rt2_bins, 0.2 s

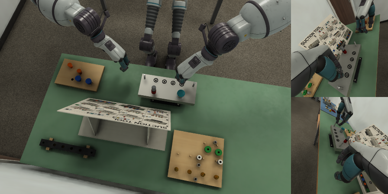R 576 -148 899, 0 0 -100, 53 85 0, 32, tips 21 32 153, 34 84 155, 9 85 154. L 627 172 941, 0 0 -100, -71 70 0, 0, tips 21 -44 154, 24 -73 155, 9 -55 81. Base. Camera 1052 104 1772, -35 -10 -93, -19 98 -3

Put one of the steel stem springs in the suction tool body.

0 128 128 128 128 128 128 186 128 128 128 128 128 128 128 128 128 127 128 113 128 128 128 255 128 128 128 128 128 128 128 128 128 128 128 128
